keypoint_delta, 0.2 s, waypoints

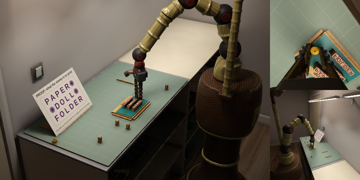R 28 1262 2056, 1 100 0, 33 0 -94, 23. Base. Camera 2228, 0 51 86, 100 0 0

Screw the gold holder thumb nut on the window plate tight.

R499501499495499510503499491 B500500500
